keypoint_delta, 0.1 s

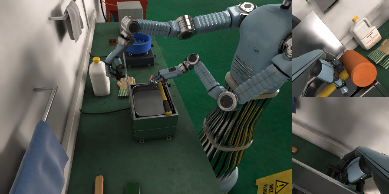R -134 518 725, 42 89 -17, -90 41 -14, 0, tips 16 82 124, 24 90 126, 7 90 126, -11 90 121, -27 92 106. L 88 674 849, -10 99 -2, 99 10 8, 44, tips 16 -59 127, 25 -120 128, 7 -120 127, -12 -120 122, -28 -123 106. Camera 887, 0 67 74, 100 0 0

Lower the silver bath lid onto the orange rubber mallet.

R500500500500500500500500500t501506496i498495498m500498499r500501500l500500500 L500498499513502502489499500t500512500i500488500m500488500r500488500l500488500
